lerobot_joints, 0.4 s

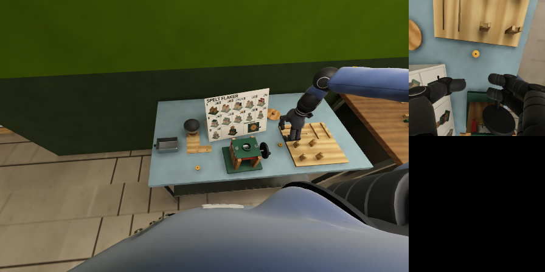R joints 97 82 -122 117 -67 -10 -54, 510 -575 156, -1 1 -100, -100 7 1, 40, tips 0 -32 159, 15 30 161, -15 30 160. Torso joints 921. Base. Camera 123 -25 889, 53 -11 -84, -20 -98 -1
{"j1.pos": 97.4, "j2.pos": 81.9, "j3.pos": -122.0, "j4.pos": 116.7, "j5.pos": -67.3, "j6.pos": -9.8, "j7.pos": -53.5, "grip.pos": 26, "thumb_x.pos": 0.0, "thumb_y.pos": -31.8, "thumb_z.pos": 158.6, "index_x.pos": 15.2, "index_y.pos": 30.2, "index_z.pos": 160.5, "middle_x.pos": -15.2, "middle_y.pos": 30.3, "middle_z.pos": 160.4, "t1.pos": 920.5, "forward.pos": 0.0, "left.pos": 0.0, "turn_left.pos": 0.0}

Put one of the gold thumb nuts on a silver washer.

{"j1.pos": 91.6, "j2.pos": 80.9, "j3.pos": -123.2, "j4.pos": 110.5, "j5.pos": -59.8, "j6.pos": -10.5, "j7.pos": -59.5, "grip.pos": 26, "thumb_x.pos": 0.0, "thumb_y.pos": -32.0, "thumb_z.pos": 158.7, "index_x.pos": 15.2, "index_y.pos": 29.7, "index_z.pos": 160.4, "middle_x.pos": -15.2, "middle_y.pos": 30.4, "middle_z.pos": 160.3, "t1.pos": 920.5, "forward.pos": 0.1, "left.pos": 0.0, "turn_left.pos": 0.0}
